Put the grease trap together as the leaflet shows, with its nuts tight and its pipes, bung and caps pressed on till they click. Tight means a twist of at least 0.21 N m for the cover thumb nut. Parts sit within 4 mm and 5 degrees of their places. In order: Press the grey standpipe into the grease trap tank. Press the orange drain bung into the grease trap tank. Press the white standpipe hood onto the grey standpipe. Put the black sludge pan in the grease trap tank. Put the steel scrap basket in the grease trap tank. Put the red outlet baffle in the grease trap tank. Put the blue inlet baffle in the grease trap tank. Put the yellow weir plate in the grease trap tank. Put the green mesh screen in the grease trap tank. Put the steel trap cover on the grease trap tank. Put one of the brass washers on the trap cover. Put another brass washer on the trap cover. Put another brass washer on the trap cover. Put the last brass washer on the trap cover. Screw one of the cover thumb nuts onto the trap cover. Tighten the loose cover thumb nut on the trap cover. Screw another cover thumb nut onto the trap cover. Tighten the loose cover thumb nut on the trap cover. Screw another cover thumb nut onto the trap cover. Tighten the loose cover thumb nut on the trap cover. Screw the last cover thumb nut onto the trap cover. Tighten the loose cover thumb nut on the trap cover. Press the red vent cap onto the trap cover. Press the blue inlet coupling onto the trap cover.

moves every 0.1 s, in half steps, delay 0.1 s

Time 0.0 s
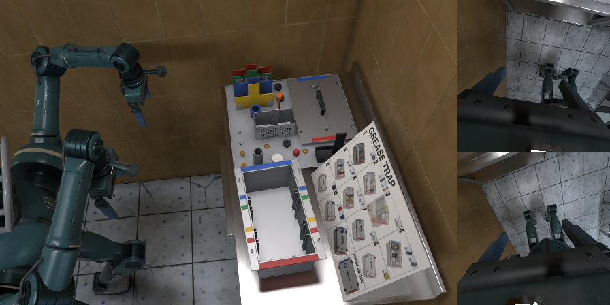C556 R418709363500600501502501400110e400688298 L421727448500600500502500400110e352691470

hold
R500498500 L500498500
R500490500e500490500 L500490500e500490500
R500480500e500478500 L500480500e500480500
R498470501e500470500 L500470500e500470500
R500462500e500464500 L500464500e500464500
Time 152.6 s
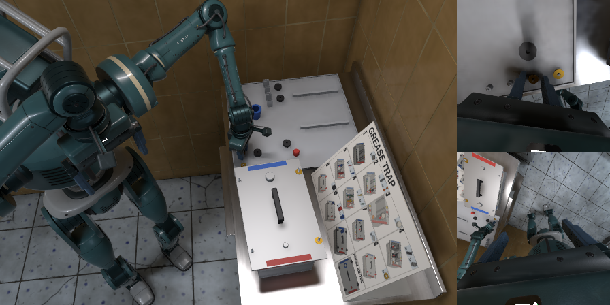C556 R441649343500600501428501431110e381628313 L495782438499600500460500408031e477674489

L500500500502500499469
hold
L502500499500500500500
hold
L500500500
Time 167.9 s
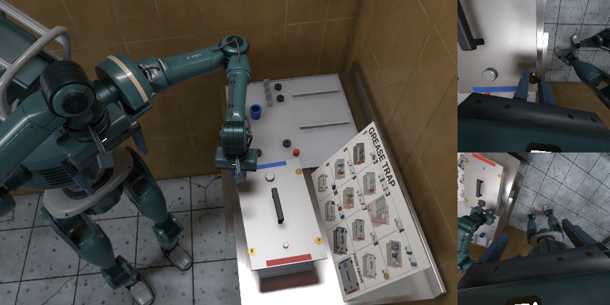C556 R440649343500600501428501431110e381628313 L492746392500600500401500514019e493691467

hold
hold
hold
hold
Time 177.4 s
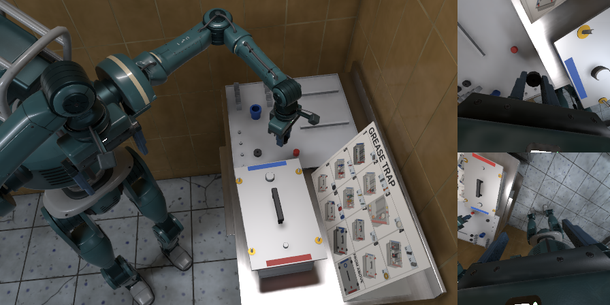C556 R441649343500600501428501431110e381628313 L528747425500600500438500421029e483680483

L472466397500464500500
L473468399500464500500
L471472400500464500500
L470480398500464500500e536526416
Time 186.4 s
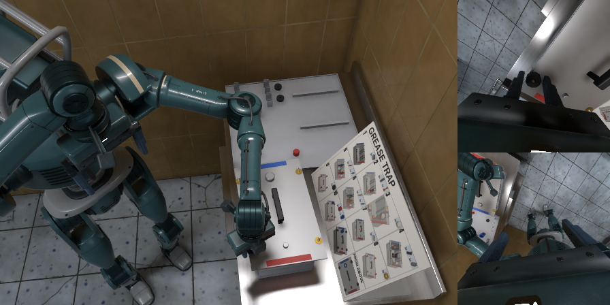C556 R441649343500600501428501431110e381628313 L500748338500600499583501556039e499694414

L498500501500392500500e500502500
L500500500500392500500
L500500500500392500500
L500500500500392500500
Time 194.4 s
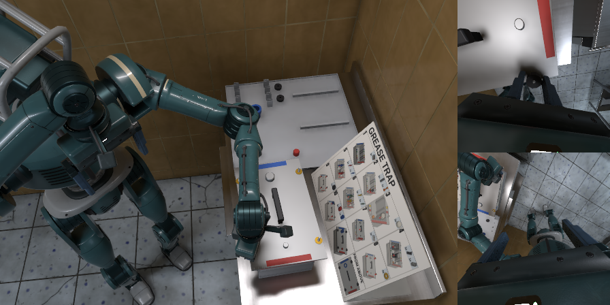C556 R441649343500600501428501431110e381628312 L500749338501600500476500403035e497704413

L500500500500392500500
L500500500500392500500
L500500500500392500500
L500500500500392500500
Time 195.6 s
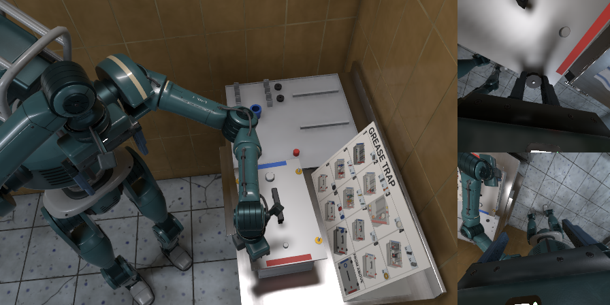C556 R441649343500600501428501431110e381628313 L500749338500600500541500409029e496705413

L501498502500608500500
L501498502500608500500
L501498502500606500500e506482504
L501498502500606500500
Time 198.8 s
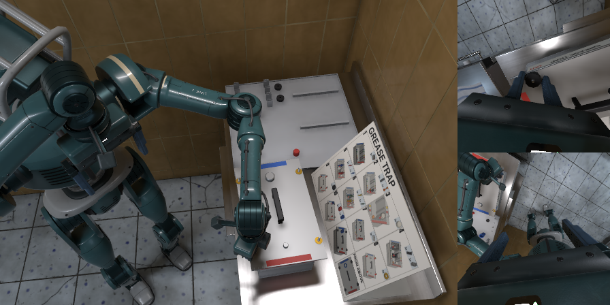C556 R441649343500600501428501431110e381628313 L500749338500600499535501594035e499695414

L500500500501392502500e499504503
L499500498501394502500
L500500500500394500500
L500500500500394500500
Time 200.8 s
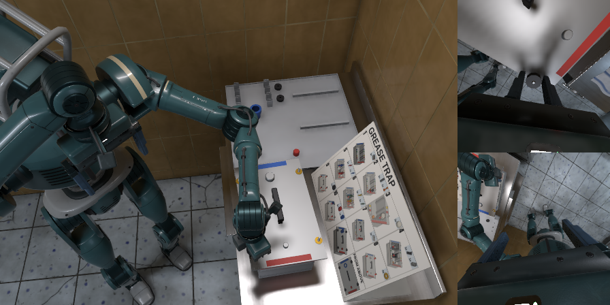C556 R441649343500600501428501431110e381628313 L500749338500600500555500417035e496706413

L500500500500408500489
L500500500500482500500e501498502
L500500500500564500500
L500500500500602500500
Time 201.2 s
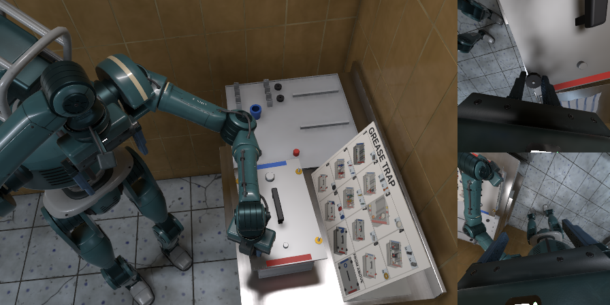C556 R441649343500600501428501431110e381628313 L500749338500600500590500456030e495708412

L500500500500608500500
L500500500500606500494
L500500500500608500500e507482505
L500500500498608501500
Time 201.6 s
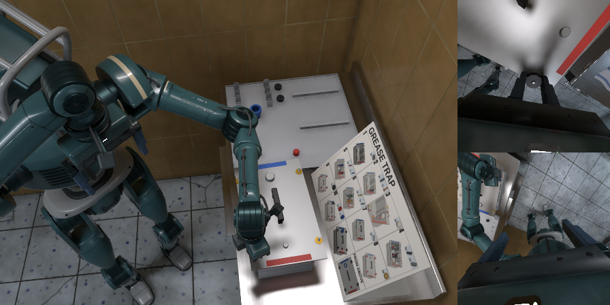C556 R441649343500600501428501431110e381628313 L500749338500600500532500405029e496706412

L501500502498608501500
L501500502499608498500
L501500502499606498500
L501500502500608500500e505484504
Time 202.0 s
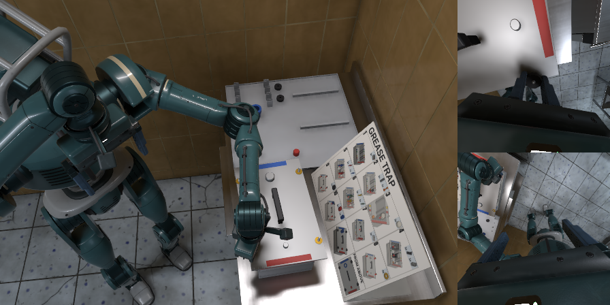C556 R441649343500600501428501431110e381628313 L500749338501600500452500412029e497703413

L501500502500608500500
L501498502500606500500
L501498502500606500500
L501498502500608500500
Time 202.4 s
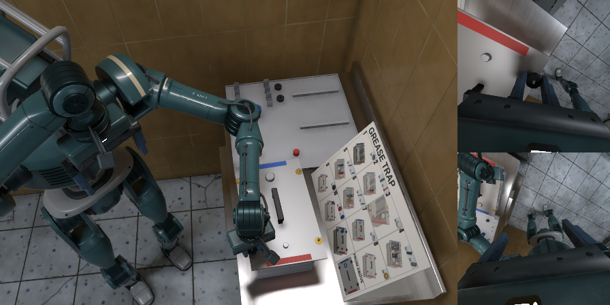C556 R441649343500600501428501431110e381628312 L500749338500600499403500474029e498700414

L501498502499608498500e504486500
L501498502499608498500
L502498504499606498500
L503498501499606498500
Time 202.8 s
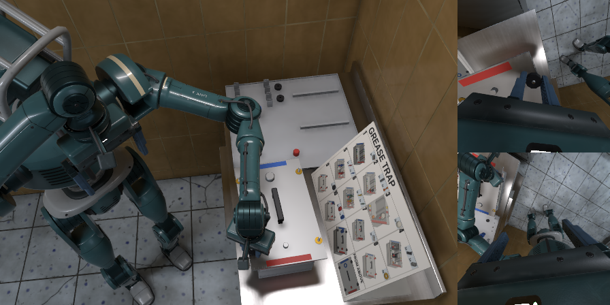C556 R441649343500600501428501431110e381628313 L499749338500600499415501553029e498698414

L503498501499608498500
L503498501499608498500e503488501
L503498501499606498500
L503498501499608498500
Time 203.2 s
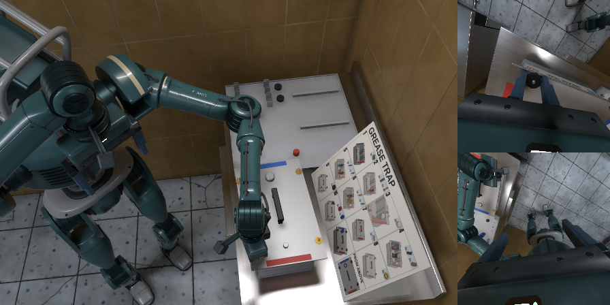C556 R441649343500600501428501431110e381628313 L499749338499600499471501596029e499697414

L503498501499608498500
L503498501499608498500e503488505
L503498501497606499500
L503498501497606499500
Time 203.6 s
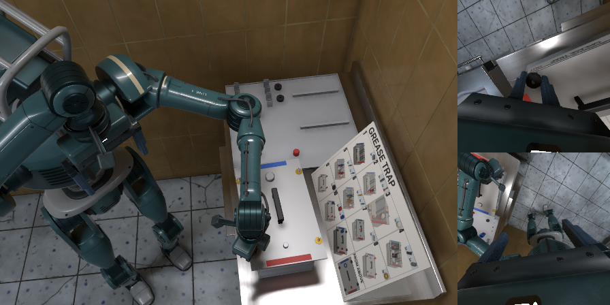C556 R441649343500600501428501431110e381628313 L499749338499600500559501581029e499695414

L502498499499602498500
L502498499500564500500
hold
hold
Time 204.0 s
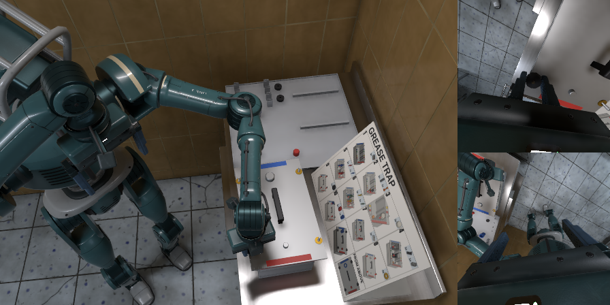C556 R441649343500600501428501431110e381628313 L499749338499600500596501527029e499694414

hold
L502498499500456500515
L502498499500412500506e500500500
L502500499500396500500
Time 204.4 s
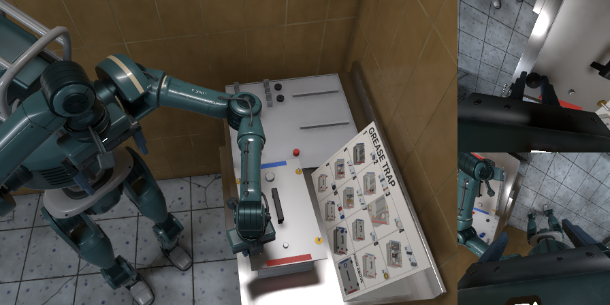C556 R441649343500600501428501431110e381628313 L500749338500600500593501538030e499694414

L500500500500394500500
L498500501500396500500
L498500501500394500500
L500502500500394500500e500502500
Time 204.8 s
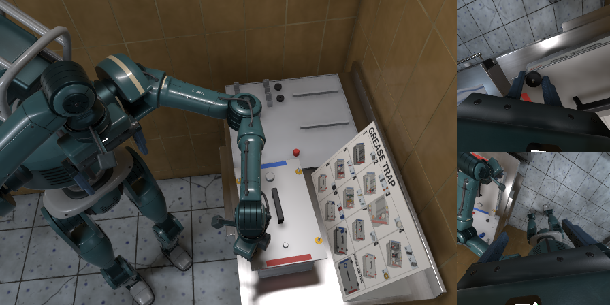C556 R441649343500600501428501431110e381628313 L500749338500600499538501592035e499695414

L500502500500396500500
L500500500500396500500
L500500500501394502500
L500500500501396502500
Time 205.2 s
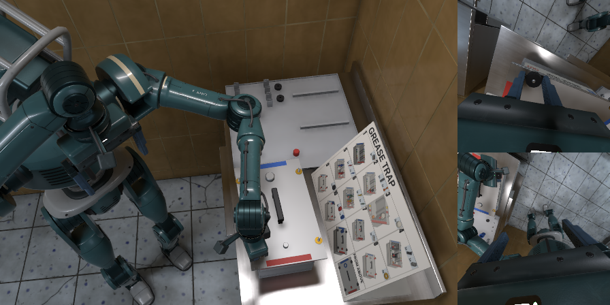C556 R441649343500600501428501431110e381628313 L500749338501600499460501592035e499697414

L500500500500396500500
L500500500500396500500e499504503
L500500500500396500500
L500500500500394500500
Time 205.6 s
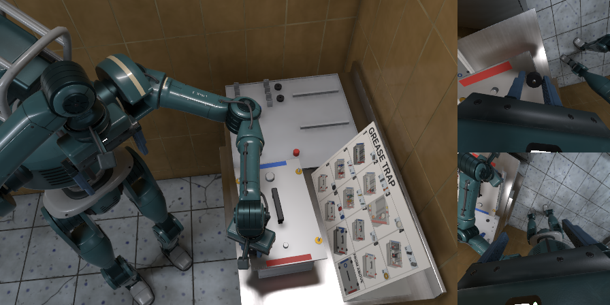C556 R441649343500600501428501431110e381628313 L500749338500600499407501537035e498699414

L500500500500396500500
L500500500500398500500
L500500500501396502500e497506499
L500500500501394502500
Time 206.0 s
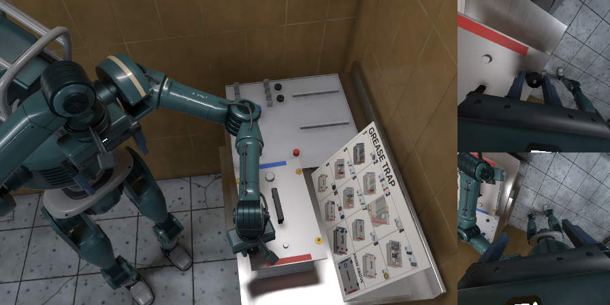C556 R441649343500600501428501431110e381628313 L500749338501600499409501459035e498701414

L500500500500396500500
L500500500500396500500
L500500500500396500500
L500500500500396500500e497508499
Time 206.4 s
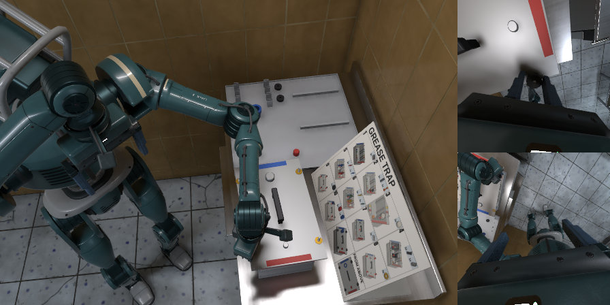C556 R441649343500600501428501431110e381628313 L500749338500600500466500406035e497703413

L500500500500396500500
L500500500500396500500
L500502500500396500500
L500500500500396500500e496510502
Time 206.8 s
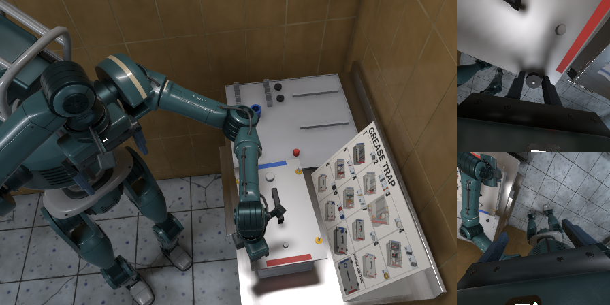C556 R441649343500600501428501431110e381628313 L500749338500600500543500410035e496706413

L500500500500410500465
L500500500500482500500
L500500500500560500500
L500500500500596500500
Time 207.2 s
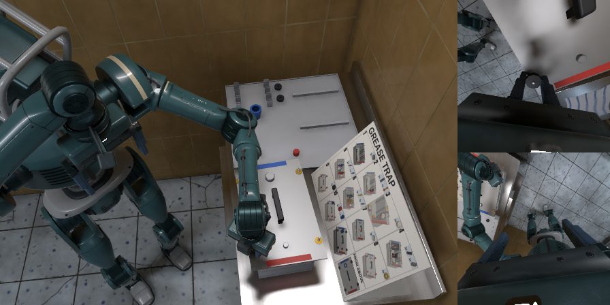C556 R441649343500600501428501431110e381628313 L500749338500600500582500443029e495707412

L500500500500602500500
L500500500500602500500e506482504
L500500500500602500500
L500500500500600500500
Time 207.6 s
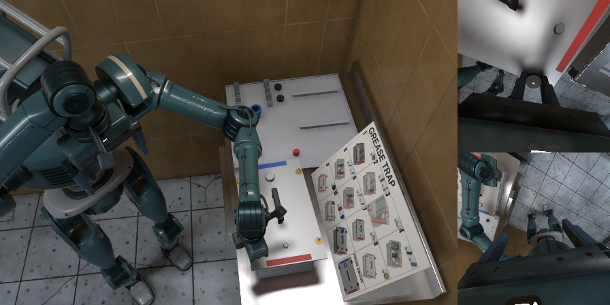C556 R441649343500600501428501431110e381628313 L500749338500600500521500402028e496705413

L500500500500600500500
L501500502500602500500
L499500503498600501500
L499500503498600501500e506486508
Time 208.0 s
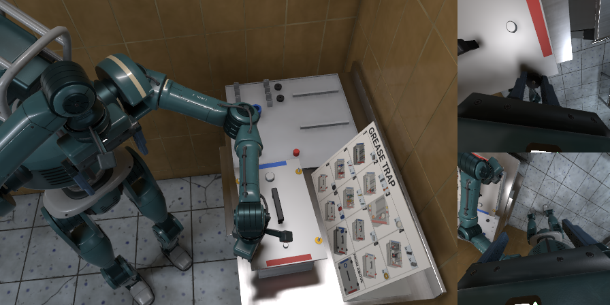C556 R441649343500600501428501431110e381628312 L500749338500600500447500415028e497702413

L501500502499602498500
L501500502499604498500
L501500502500600500500
L502500504502602499500
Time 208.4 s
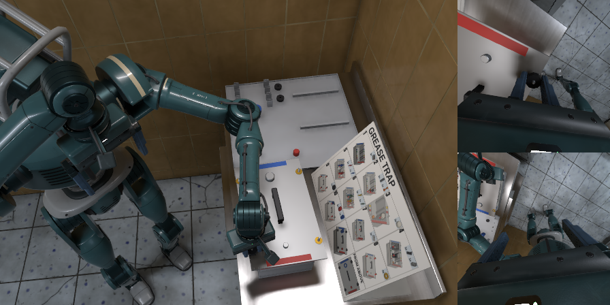C556 R441649343500600501428501431110e381628313 L500749337501600499403500475028e498700414

L502500504502600499500e504486503
L502500504499602498500
L502500504499598498500
L503500501500582500500
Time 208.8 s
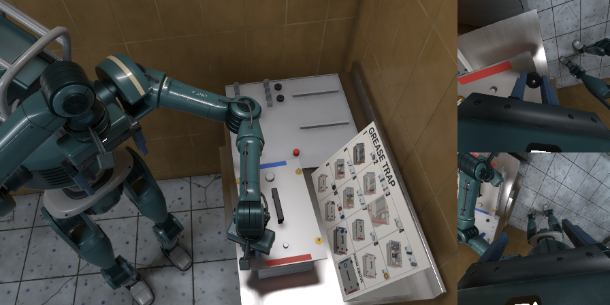C556 R441649343500600501428501431110e381628313 L499749338500600499414501550028e499698414

L500500500502566499500
L500500500501556497500
L500500500499554498500
L500500500500556500500
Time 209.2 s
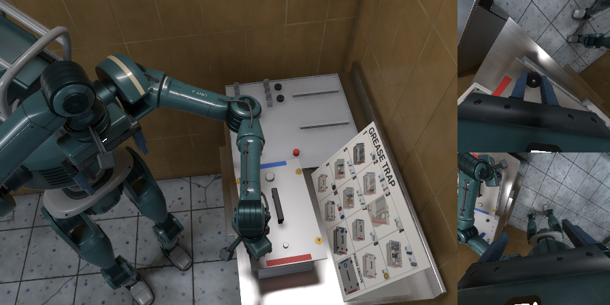C556 R441649343500600501428501431110e381628313 L500749338500600499451501587027e499697414

L500500500499556498500e503490501
L500500500499554498500
L500500500499554498500
L500500500499556498500
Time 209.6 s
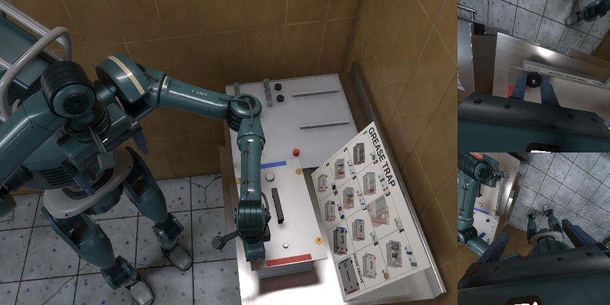C556 R441649343500600501428501431110e381628313 L500750338500600499491501600027e499696414

L500500500500554500500
L500500500500542500500
L501500502500528500500
L501500502500520500500
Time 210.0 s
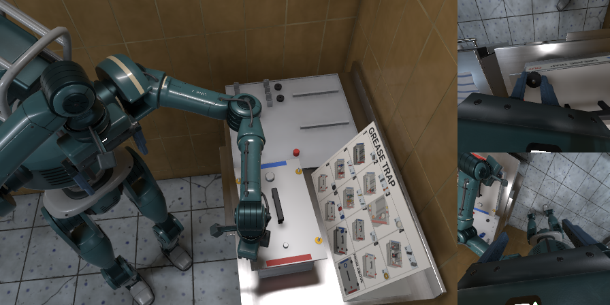C556 R441649343500600501428501431110e381628313 L500750338500600499525501597027e499696414

L500500500500500500500
hold
hold
hold
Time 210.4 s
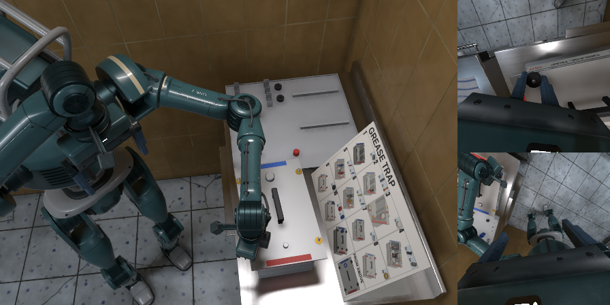C556 R441649343500600501428501431110e381628313 L500750338500600499532501595027e499696414

hold
L500500500500498500515
hold
hold
hold
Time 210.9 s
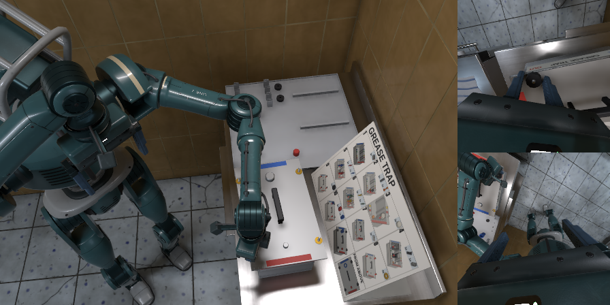C556 R441649343500600501428501431110e381628313 L500750338500600499532501595042e499696414

hold
L500490500
L500476500
L497462511500496500500
L494450528500492500500
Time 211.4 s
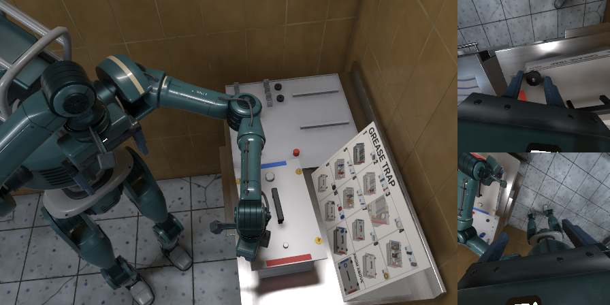C556 R441649343500600501428501431110e381628313 L500747338500600499531501595042e499695414

L490460555500484500500
L484482582500476500504
L483500599501472502500
L486504608503470501497
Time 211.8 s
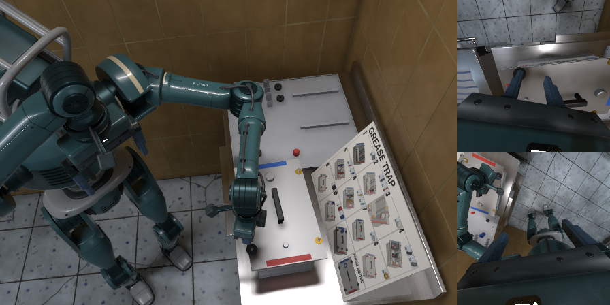C556 R441649343500600501428501431110e381628313 L497739349500600499520501598046e501692425

L488504607503470501500
L492504607501470502500
L496504606501470502500
L498504609500468500500
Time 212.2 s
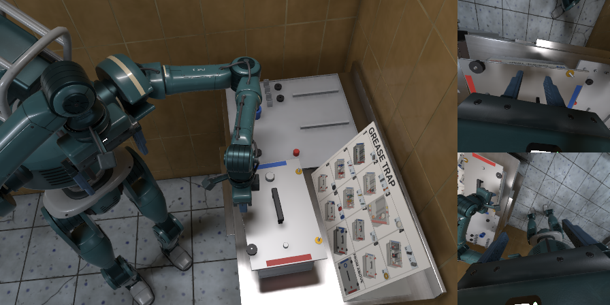C556 R441649343500600501428501431110e381628313 L495740372500600499497501600043e500691448

L501504607502470499500
L505504605503470501500
L508510606501470502500
L511518605501470502500
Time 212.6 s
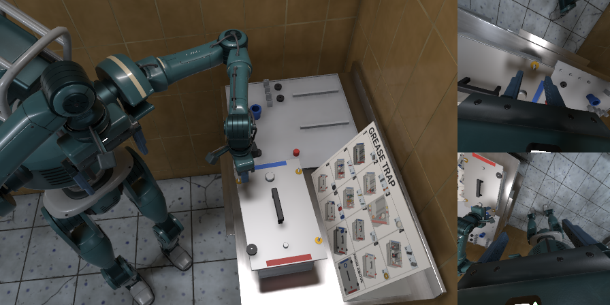C556 R441649343500600501428501431110e381628313 L496741396500600499474501597043e491686472

L515524603500470500500
L519528603500470500500e431464567
L521532597502472499500
L523536592502474499500
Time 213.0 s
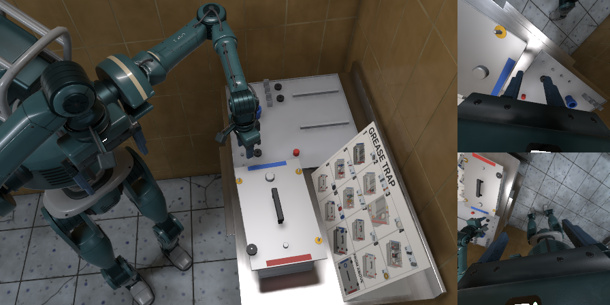C556 R441649343500600501428501431110e381628313 L499746419500600499452501588043e476677490

L516556570501480502500
L510580542500488500500
L506588517
L503578505
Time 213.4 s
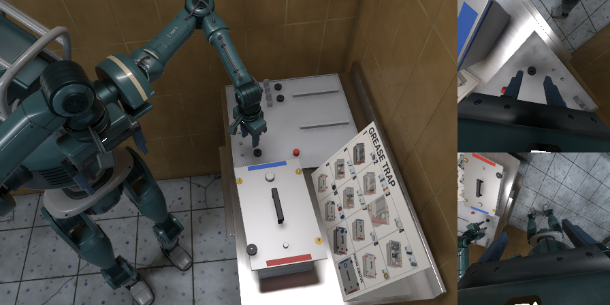C556 R441649343500600501428501431110e381628313 L502759434500600500440500580043e469673495

L501560502
L500538500
L499520498
L500510500
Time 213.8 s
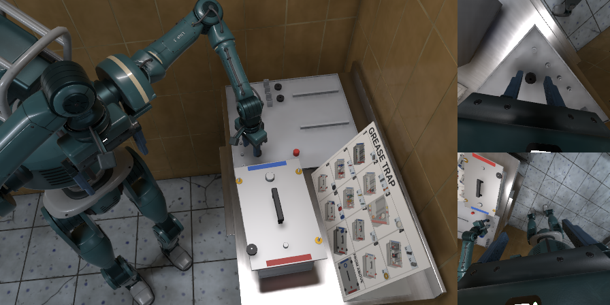C556 R441649343500600501428501431110e381628313 L503772435500600500440500580043e474676492

L500504500
hold
hold
L502502499
L509510504
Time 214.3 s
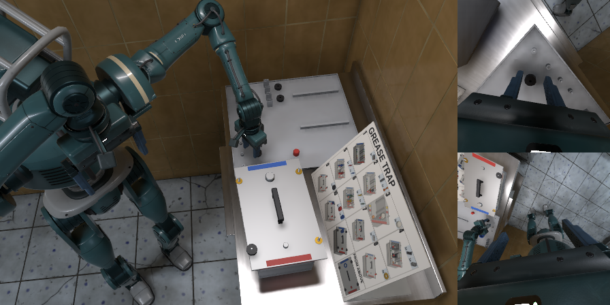C556 R441649343500600501428501431110e381628313 L503774435500600500440500580043e475676491

L516520510
L523530513
L526538516502500499500
L519536511
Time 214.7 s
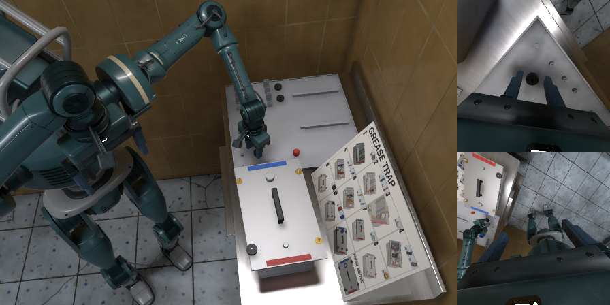C556 R441649343500600501428501431110e381628313 L505777436500600500440500580043e477677490

L507524505
L503514501
L500506500
hold
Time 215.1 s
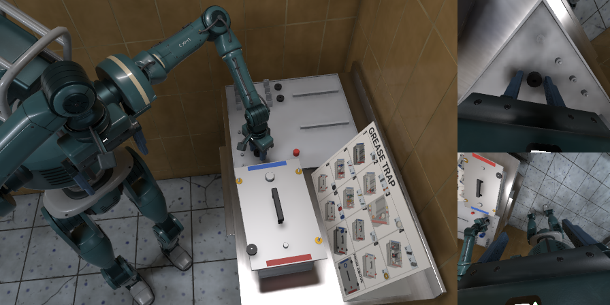C556 R441649343500600501428501431110e381628313 L508784438500600500440500580043e479680488

hold
L500500500500498500460
L500500500500498500460
L500500500500500500460
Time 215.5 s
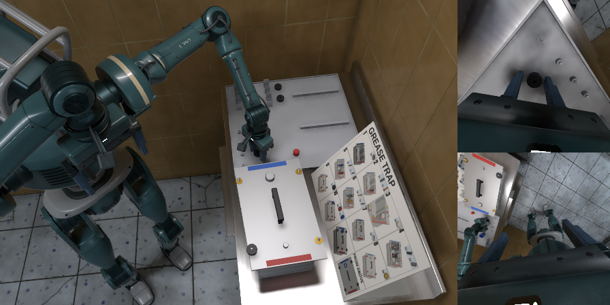C556 R441649343500600501428501431110e381628313 L508784438500600500439500579039e479680488

L500500500500500500466
hold
hold
L500498500
L500486500
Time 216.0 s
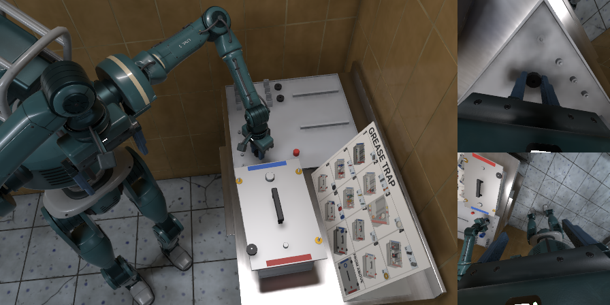C556 R441649343500600501428501431110e381628313 L508784438500600500439500579028e479680488

L500466500
L498438501
L496414497e464478530
L494400492
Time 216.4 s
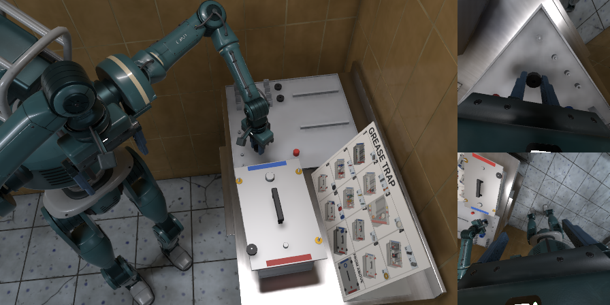C556 R441649343500600501428501431110e381628313 L508774438501600500439500579028e476677490

L485400483499496503500
L466422459499486503500
L451440435501478502500
L449454418501474502500
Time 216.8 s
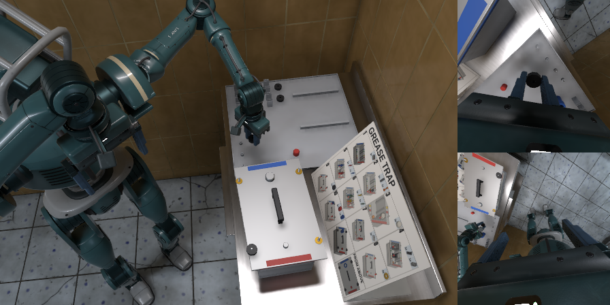C556 R441649343500600501428501431110e381628313 L503754432500600500433500575028e470673495

L452458412500472500500
L460458408500472500500
L469458406500472500500
L480464400501472502500
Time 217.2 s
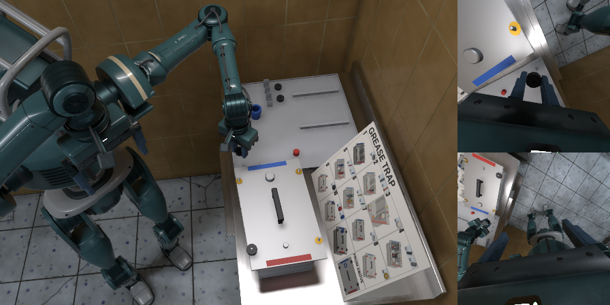C556 R441649343500600501428501431110e381628313 L493744412500600500419500559028e479678488

L488470398498472501500e569534406
L496482410498474501500
L503494431500480500500
L502508461500490500500
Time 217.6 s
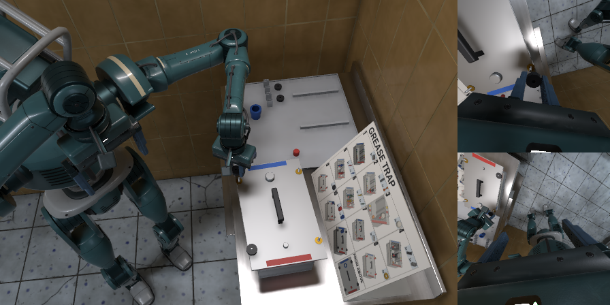C556 R441649343500600501428501431110e381628313 L491739392500600500409499542028e493686469

L503518485499496498500
L501516497
L500510500
hold
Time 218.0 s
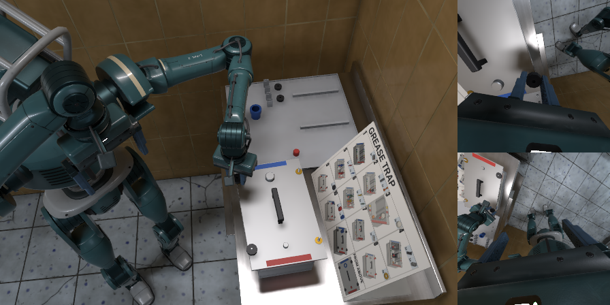C556 R441649343500600501428501431110e381628313 L491742388500600500408500539028e496688464

hold
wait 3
L501500502
L501502506
L501502511
